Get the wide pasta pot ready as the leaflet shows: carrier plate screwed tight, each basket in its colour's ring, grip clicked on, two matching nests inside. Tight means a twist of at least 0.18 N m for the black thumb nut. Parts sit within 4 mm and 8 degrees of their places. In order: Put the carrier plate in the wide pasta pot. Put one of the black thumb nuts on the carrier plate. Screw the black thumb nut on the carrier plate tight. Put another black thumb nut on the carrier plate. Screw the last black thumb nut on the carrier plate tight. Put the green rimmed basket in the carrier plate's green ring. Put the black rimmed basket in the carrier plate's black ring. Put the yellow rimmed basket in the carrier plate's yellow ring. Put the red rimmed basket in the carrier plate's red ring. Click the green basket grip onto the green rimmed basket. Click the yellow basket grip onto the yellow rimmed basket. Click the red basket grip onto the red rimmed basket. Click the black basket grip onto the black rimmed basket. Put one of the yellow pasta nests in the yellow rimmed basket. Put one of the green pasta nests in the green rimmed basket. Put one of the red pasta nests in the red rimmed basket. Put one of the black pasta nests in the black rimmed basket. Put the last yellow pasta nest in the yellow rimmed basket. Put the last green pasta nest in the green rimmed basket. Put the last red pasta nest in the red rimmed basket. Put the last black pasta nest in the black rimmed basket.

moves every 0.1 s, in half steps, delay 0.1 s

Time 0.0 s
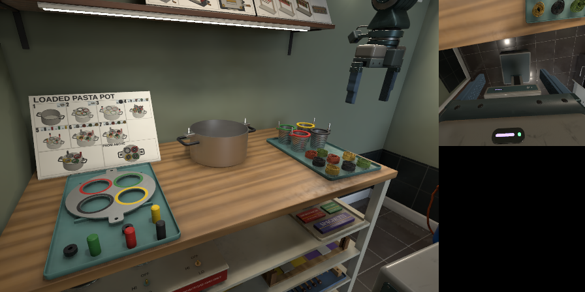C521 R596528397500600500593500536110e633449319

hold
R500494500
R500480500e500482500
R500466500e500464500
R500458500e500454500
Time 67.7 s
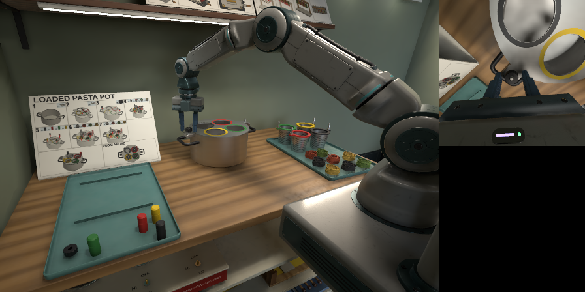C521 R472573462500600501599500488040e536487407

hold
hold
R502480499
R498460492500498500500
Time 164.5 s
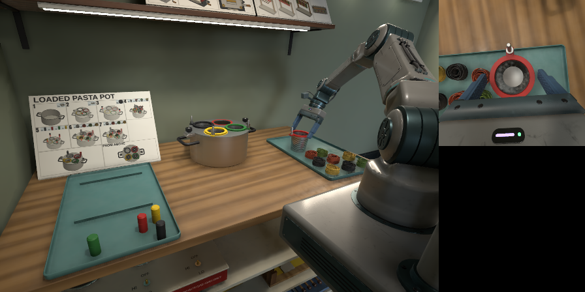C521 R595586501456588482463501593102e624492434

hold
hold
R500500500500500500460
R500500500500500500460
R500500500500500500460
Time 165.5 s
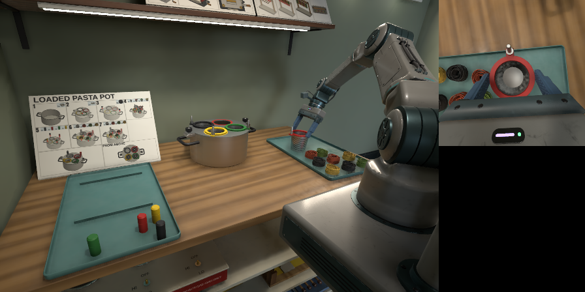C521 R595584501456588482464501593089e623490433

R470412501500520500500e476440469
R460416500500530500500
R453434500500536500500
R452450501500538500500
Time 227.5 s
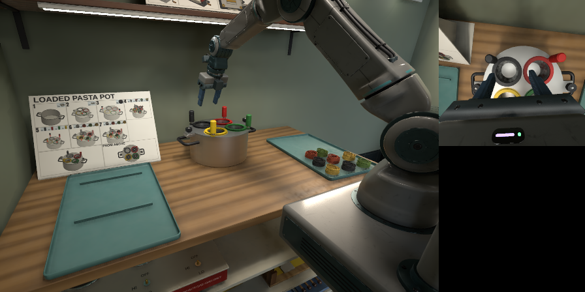C521 R495551488479593529581500558067e552466399

R616498492493522495500
R614502492493524495500
R614504492491524495500
R617508494491524495504
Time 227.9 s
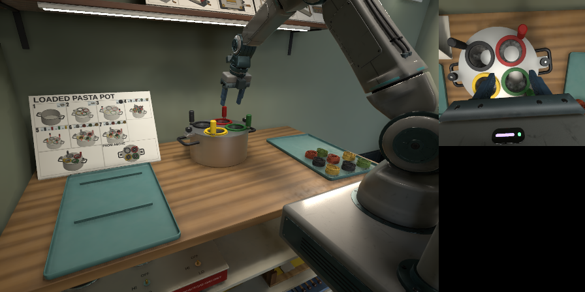C521 R518551486486595527589501545067e561459396

R616510492492524497500
R615512493492526497500e525484492
R612512492492524497497
R612514492491524495500
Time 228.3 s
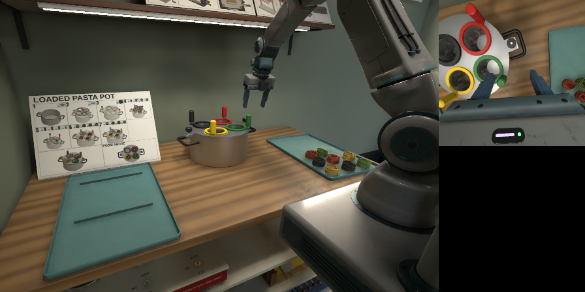C521 R543553485492597523596501528070e567455395

R615516493492524497500
R615516493492524497500
R614516492492524497500
R614518492490524498500
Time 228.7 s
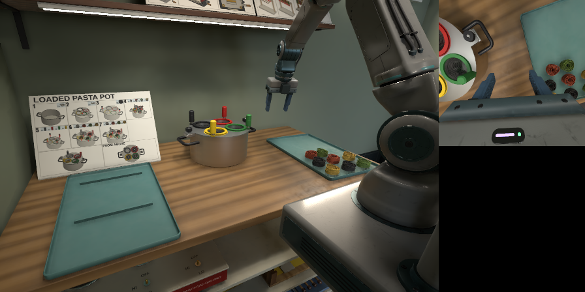C521 R566556483497598519599500511068e573454396

R611520491491524500500
R612524492491524500500
R612524492491526500500
R610526493491526500500
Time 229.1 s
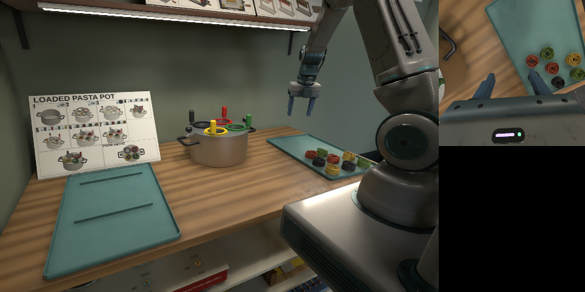C521 R590561482500599512600500494068e580455401

R607528492494524501500
R607532492494522501500
R607534492492524502500
R607540492492524502500
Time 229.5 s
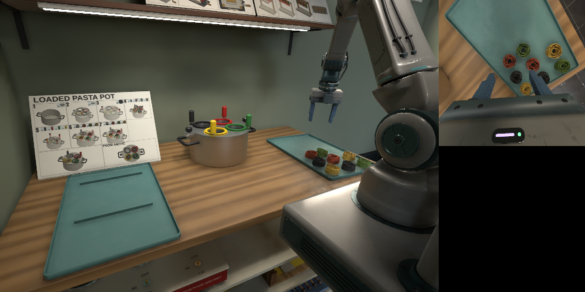C521 R612567480501600507597501477068e587459409

R607542492492522502500
R603548492494518501500
R596556496496514502500e541542549
R578560496498510501500e538544546
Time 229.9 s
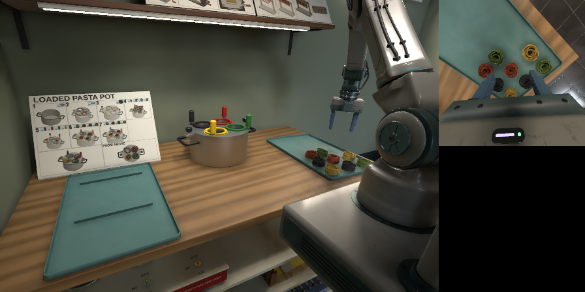C521 R634576479500600501593500462068e596467419

R558560496497506499500e534540537
R534552497e527530527
R518538500e515520517
R505520502e506510508
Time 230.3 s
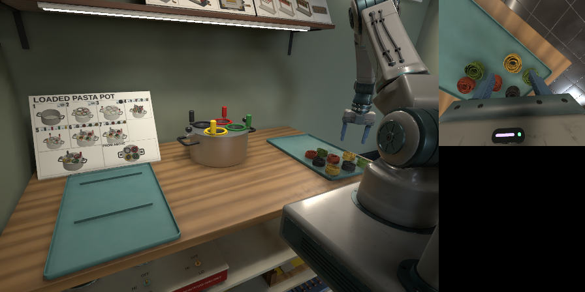C521 R645588478500600500591500459068e602473425

R500508500e502504504
hold
hold
hold
R500512500
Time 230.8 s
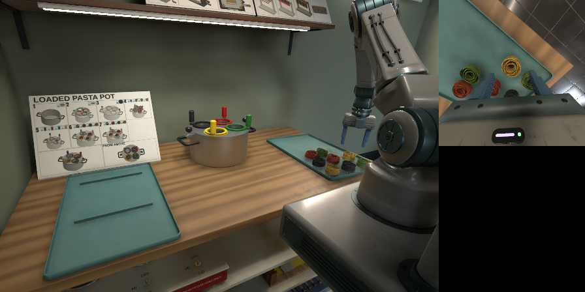C521 R645590478500600500591500459068e602474426

R499526498
R500536500500502500500
R500540500
R500536500
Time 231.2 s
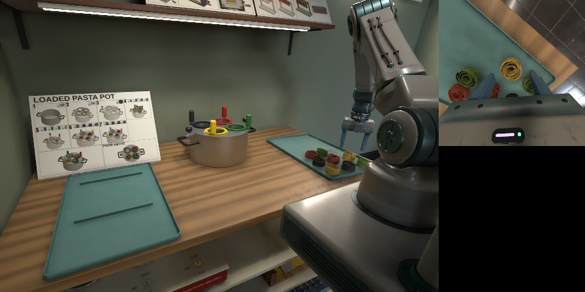C521 R645596478500600500591500458068e603477428

R500530500
R500522500
R500516500
hold
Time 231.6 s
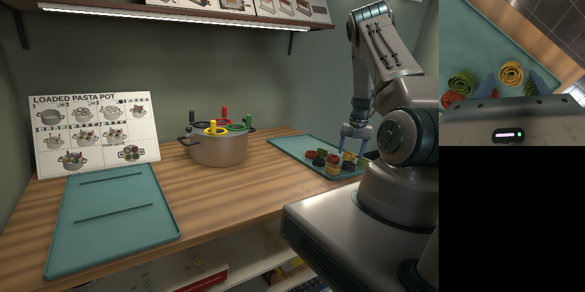C521 R645601478500600500591500458068e604480430

hold
hold
R500500500501500502460
R498500501500500500460
R500500500500500500460
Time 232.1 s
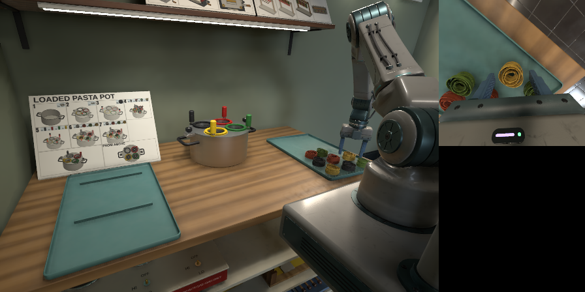C521 R645602478500600500591500458052e605480431

R497500499500500500490
R499490498500500500490
R500470500500500500490
R491444500500498500500
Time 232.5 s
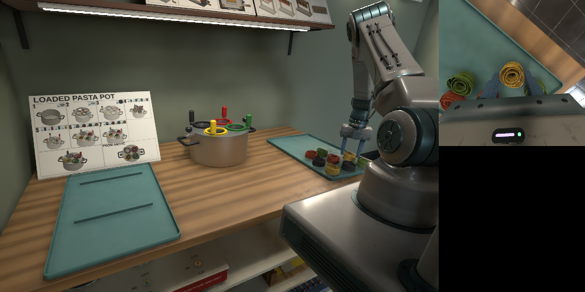C521 R645600478500600500591500458049e604479429

R477418498500496500500
R455408495500492500500
R437412493500488500500e451446450
R423422493500484500500
